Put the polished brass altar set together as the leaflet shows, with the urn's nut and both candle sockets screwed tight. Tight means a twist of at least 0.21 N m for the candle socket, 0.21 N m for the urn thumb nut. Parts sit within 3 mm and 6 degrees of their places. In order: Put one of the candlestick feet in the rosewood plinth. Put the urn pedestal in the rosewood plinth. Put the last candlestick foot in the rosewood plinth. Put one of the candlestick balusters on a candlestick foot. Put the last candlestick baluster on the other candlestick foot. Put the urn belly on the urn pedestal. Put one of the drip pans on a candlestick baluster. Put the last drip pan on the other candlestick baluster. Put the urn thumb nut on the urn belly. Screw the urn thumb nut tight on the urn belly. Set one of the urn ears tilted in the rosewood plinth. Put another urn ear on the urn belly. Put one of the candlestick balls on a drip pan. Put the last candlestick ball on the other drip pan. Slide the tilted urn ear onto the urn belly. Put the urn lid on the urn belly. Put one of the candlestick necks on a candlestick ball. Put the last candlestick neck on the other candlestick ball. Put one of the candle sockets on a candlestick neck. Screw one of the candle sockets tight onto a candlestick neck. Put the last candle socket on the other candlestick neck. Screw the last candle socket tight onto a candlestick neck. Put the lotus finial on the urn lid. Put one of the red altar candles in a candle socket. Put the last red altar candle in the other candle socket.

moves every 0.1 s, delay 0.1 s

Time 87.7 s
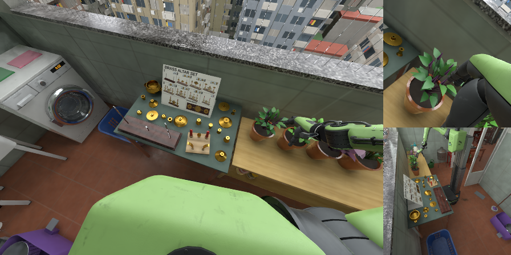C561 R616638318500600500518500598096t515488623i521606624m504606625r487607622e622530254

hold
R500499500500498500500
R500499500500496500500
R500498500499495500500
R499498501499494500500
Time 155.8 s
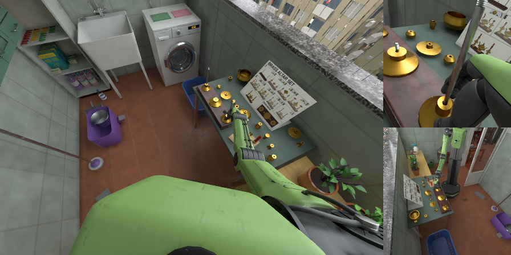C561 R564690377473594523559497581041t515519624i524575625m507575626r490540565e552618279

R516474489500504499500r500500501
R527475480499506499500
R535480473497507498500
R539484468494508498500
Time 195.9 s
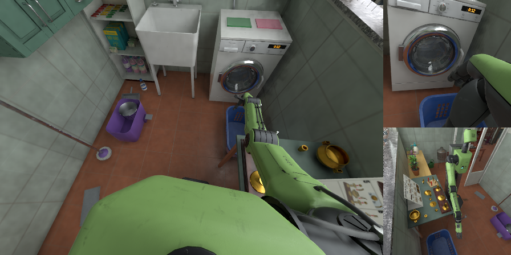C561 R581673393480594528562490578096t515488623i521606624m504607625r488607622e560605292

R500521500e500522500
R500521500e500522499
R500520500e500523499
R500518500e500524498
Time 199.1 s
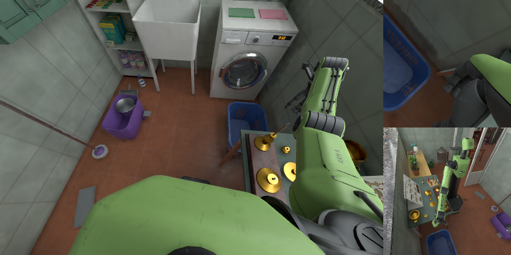C561 R630631349456588482589545502050t515514624i521579626m504580625r488580622e591582293

R536494460495514494500
R535494460496514493500
R535495459496515493500
R534495459496515492500
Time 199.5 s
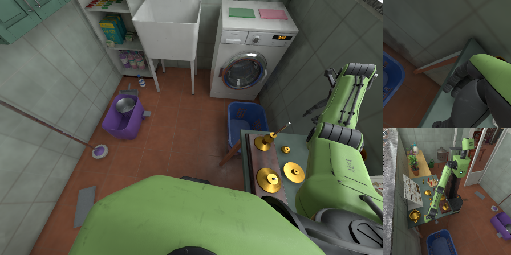C561 R645629332460590485591537481050t515514624i521579626m504580625r488580622e599584284

R533495460497515492500
R532496462497515491500
R530497464498515491500
R527497466498515491500
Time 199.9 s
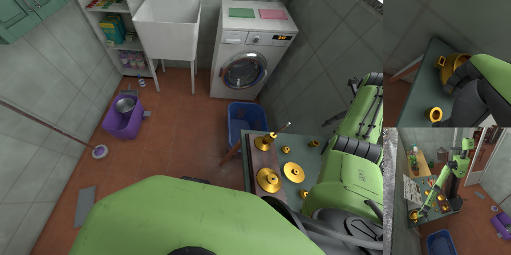C561 R660627316468594489588525460050t515514624i521579626m504580625r488580622e606585274

R524498468498515491500
R523499469499516491500
R521500471499516491500
R519501473500516491500
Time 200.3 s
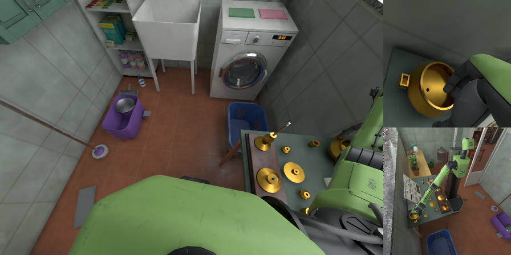C561 R671626303478597494579514440050t515514624i521579626m504580625r488580622e611584266

R517501476500515491500
R515501476500515490500
R514503477500516490500
R513504478501516491500
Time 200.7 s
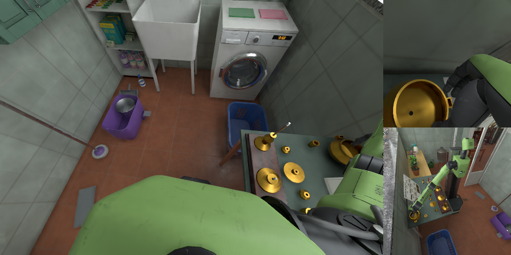C561 R679627292491600497565504424050t515514624i521579626m504580625r488580622e613584261

R512506481501514491500
R510507483501512492500
R507510486501509493500
R505512490500506495500
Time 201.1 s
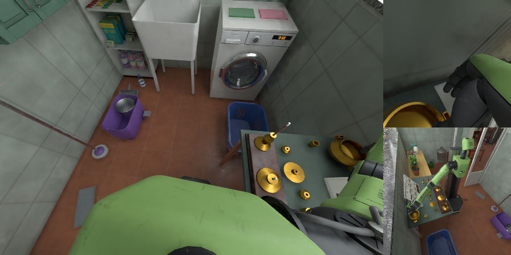C561 R685629284503600500548498412050t515514624i521579626m504580625r488580622e615584257

R502509495500503497500
hold
hold
hold
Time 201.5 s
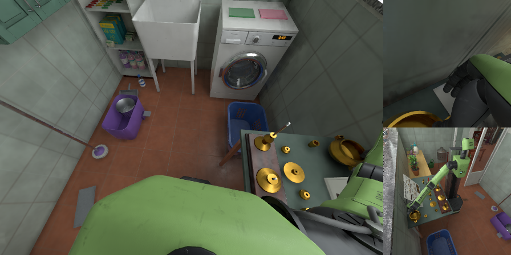C561 R686633281508600500542496409050t515514624i521579626m504580625r488580622e614585256

hold
hold
hold
R499499500
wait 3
R501503502500498500500
R503507503500495500500
R503511503500493500500
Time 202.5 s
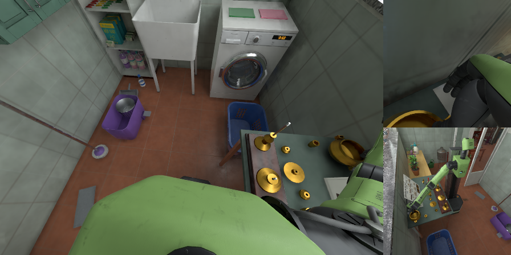C561 R686633281508600500543496410050t515514624i521579626m504580625r488580622e614586256

R503513503500493500500
R503516503500493500500
R504517502500493500500
R504517502500493500500
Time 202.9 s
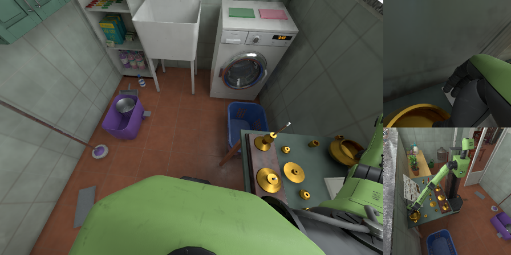C561 R688638283508600500552496415050t515514624i521579626m504580625r488580622e613587256

R503515502500493500500
R502512502500494500500
R502509502500495500500
R502505501
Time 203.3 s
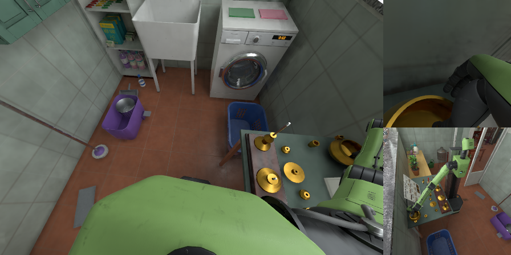C561 R689645283507600501560496420050t515514624i521579626m504580625r488580622e612589256

hold
R500500500
Rt500505500i500496500m500496500r500495500
Ri500495500m500495500
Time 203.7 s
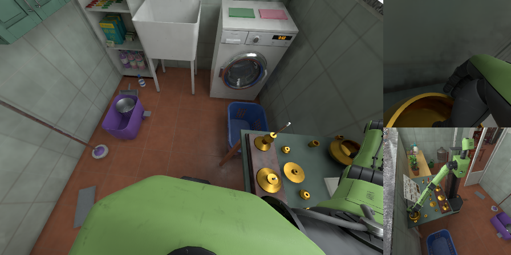C561 R689646284507600501562497422050t515514624i521579626m504580625r488580622e612590256

Rt500505500i500495500r500495500
Rt500504500i500494500m500495500r500494500
Rt500504500i500494500m500495500r500494500
Ri500494500m500495500r500494500
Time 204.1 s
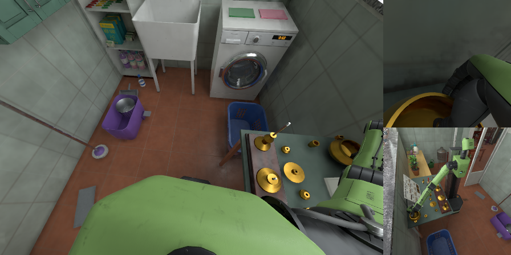C561 R689646284507600501562497422038t515520624i521572626m504573625r488573622e612590256

Rt500504500i500494500m500495500r500494500
Rt500504500i500494500m500495500r500494500
Rt500504500i500494500m500495500r500494500
Rt500504500i500494500m500495500r500494500
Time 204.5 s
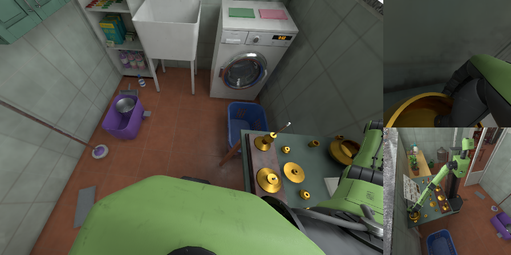C561 R689646284507600501562497422026t515524624i521565626m504567625r488565622e612590256

Rt500504500i500494500m500495500r500494499
Rt500504500i500494500m500495500r500494499
Rt500504500i500494500m500495500r500494500
Rt500505500i500494500m500495500
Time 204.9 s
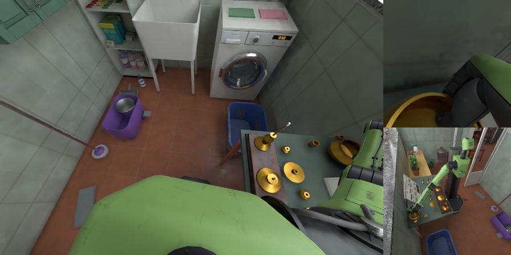C561 R689646284507600501562497422016t515529624i521558626m504561625r488558621e612590256

Rt500505500i500494500m500495500r500495500
Rt499505500i500498499m500495500r500495500
Rt499505500m500495500
Rt500505500m500495500
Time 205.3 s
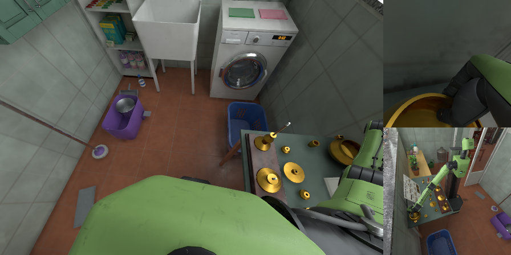C561 R689646283507600501562496422005t515534624i521554626m504555625r488552622e612590256

Rt500505500
Rt500501500m500499500r500498500
Rt502516494i499489496m500495497r500497500
Rt504531484i498480491m501491494
Rt506540476i498474487m501487492
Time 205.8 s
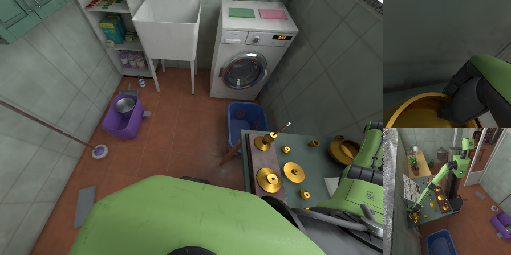C561 R689646284507600501562497422001t515538624i521555625m504552626r488550622e612590256

hold
Rt504537478i495475486m500486492r500499499
R500498499i497474486r500498499
R500497499r501493496
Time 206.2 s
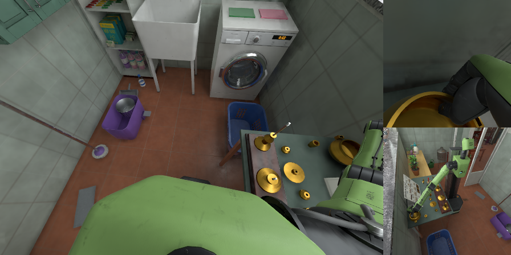C561 R689646284507600502562497422000t516542623i522554625m506552625r488548622e612590256

hold
hold
hold
R500495498500502500500
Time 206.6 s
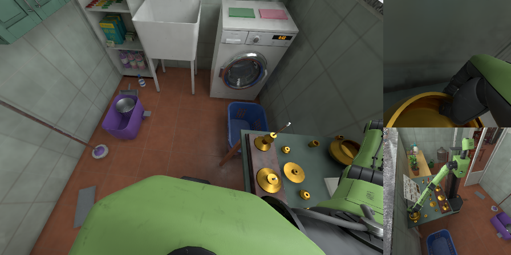C561 R689646284507600501562497422000t515541623i521553625m502551625r487547621e612590256

R499491498500504500500
R497486498500506500500
R496483499500507500500
R497478499501507500500t504535479i498473485m503486492r502495498
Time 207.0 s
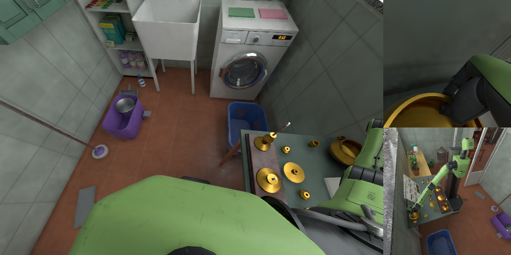C561 R688644282508600500557496418000t515542623i521554626m502552625r487547621e612589255

R497476500501507500500
R497473501501506500500
R498476502502505501500
R500483502502503501500
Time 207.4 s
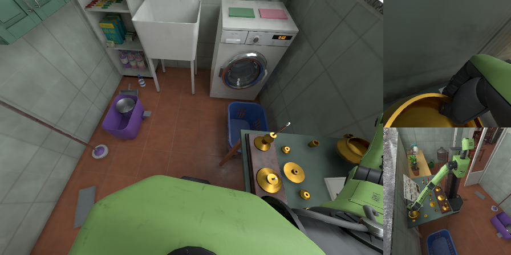C561 R687635281509600498549494413000t516542623i521554626m505552625r488547622e613588255

hold
hold
hold
hold
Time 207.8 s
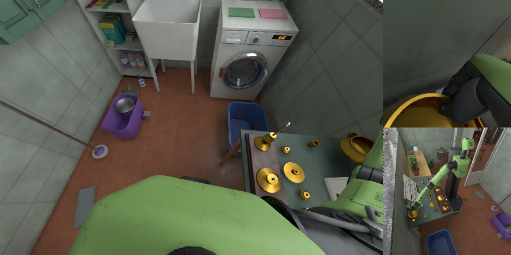C561 R686633281508600498548495412000t516542623i521554626m505552625r488547622e614586255

R500496503503500501500
R500496504e499496505
R500495505504500501500e500500504
hold
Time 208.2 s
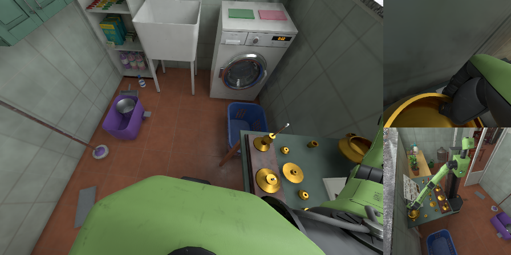C561 R686634282508600499548495412000t516542623i521554626m505552625r488547622e614586255

Rt503534480i497472485m500485491e501497502
Re501502502
Re501507501
R501496502
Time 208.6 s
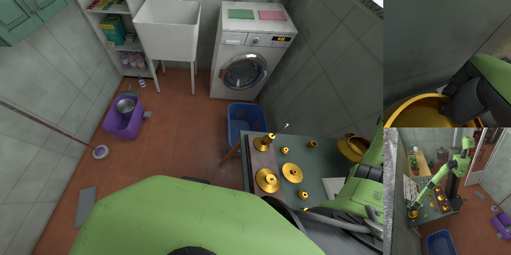C561 R686636282507600500548496412000t516542623i522553626m505552625r488547622e613587256

Re500499501
R499494503503499500500e500501501
R496489510503496500500
R495481518503493501500e500504501
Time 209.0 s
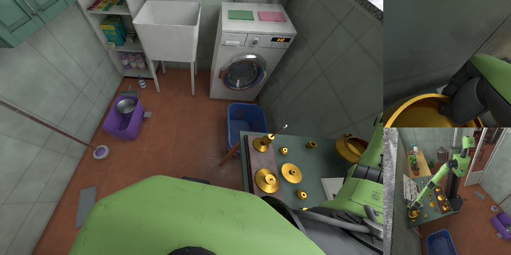C561 R686636282508600499548496413000t516542623i522554626m505552625r488547622e613587256

R491475524504490501500
R487475528503487501500e499506503
R486469531504485501500t501534481i497472484
R483471531504484502500e499506505
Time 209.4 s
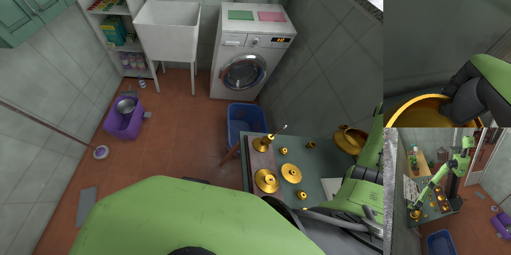C561 R682628292508600501561496421000t516542623i522554626m505552625r488547622e613587255

R484468531504483501500
R483474528504484502500e497504507
R487475524504487502500e496494508
R490479519504490502500e496492507
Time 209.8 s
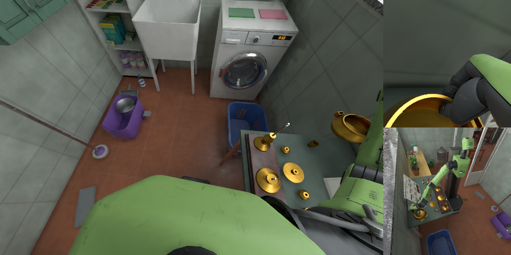C562 R675616302507600503577497437000t516542623i521553626m505552625r488547622e612589256

R494488512503494502500e497497506
R498493506e498496504
Re499497503
hold
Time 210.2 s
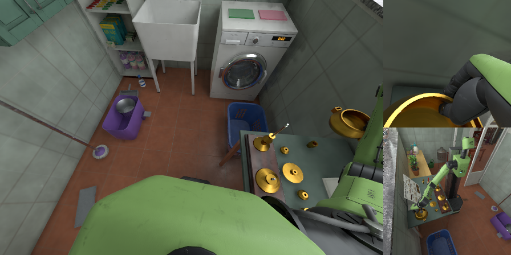C561 R673614306506600504581497442000t516542623i521554626m505552625r488547622e612589257

Rt501533482r501494497e499498503
Re498494503
hold
Re499499503
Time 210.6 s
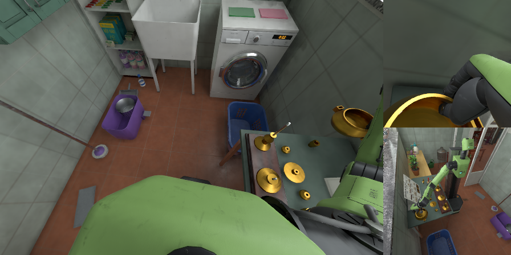C561 R673611306506600504581498442000t516542623i521554626m505552625r488547622e612588257

R499494502502499502500
R500489502e501495503
R499485502e500487502
R499478503e499478502
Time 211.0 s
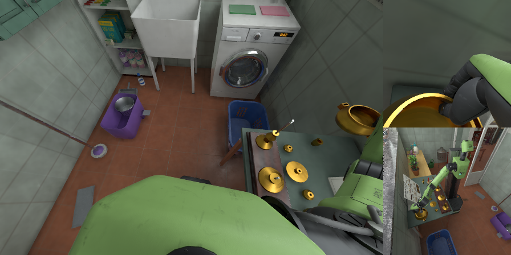C562 R673606305506600504582498443000t516542623i521554626m505552625r488547622e613587258

R498479503e499479503
R499480503t500532482m500484490e499480502
R500480503e499480502
R499479503e499480502
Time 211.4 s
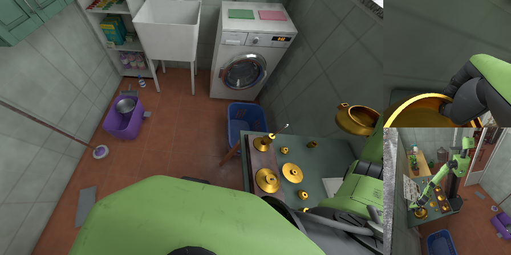C561 R673607306506600505582498443000t516542623i521554626m504552625r488547622e613587258

R499478502e499480502
R499480503e500481503
R499481503e499481502
R499480503e499480502
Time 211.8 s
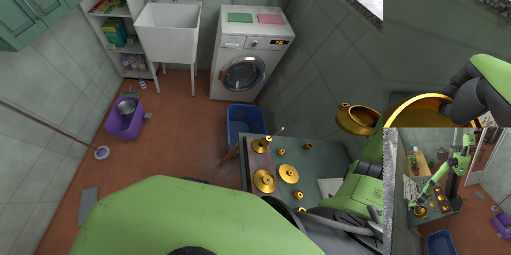C561 R673607306506600505582498443000t516542623i521554626m503552625r488547622e613587258

R499482502e499481502
R499487502t500531483i498471483r501494496e498485502
Re498493502
hold
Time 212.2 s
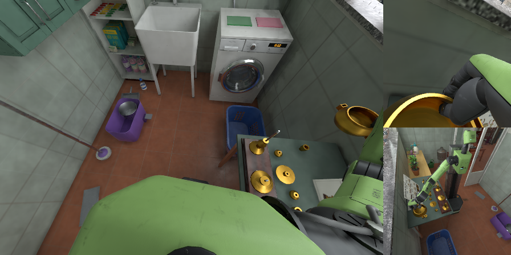C561 R673608306506600504582498442000t516542623i521554626m503552625r488547621e613587258

Re499498502
Rr500495497e498494502
R499493502
hold
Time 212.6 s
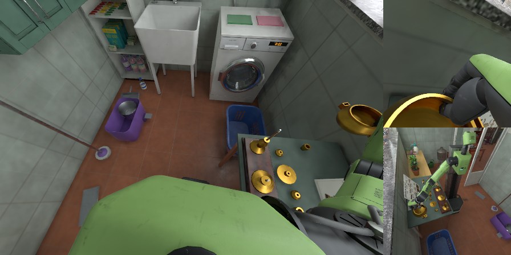C561 R673606306506600505582498443000t515542623i521554626m503552625r488547621e613585258

B500500501
B500500509
B500500526
B500500544
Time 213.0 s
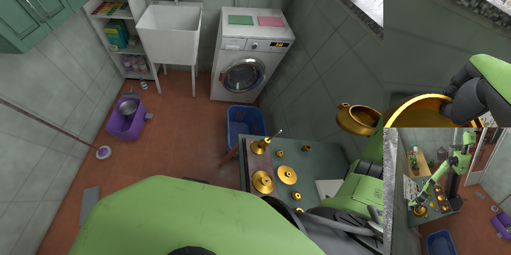C561 R673606306506600505582498443000t515542623i521554626m503552625r487547621e613586257

R497494505 B500500558
B500500566
B500500568
R499495502 B499500563
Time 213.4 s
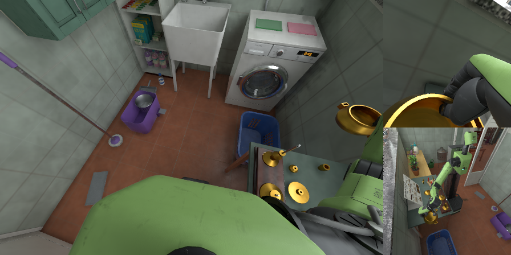C561 R672606306506600505582498443000t515542623i521554626m503552625r487547621e614585255

B499500552
B499500537
B500500520
R501494501 B502500505
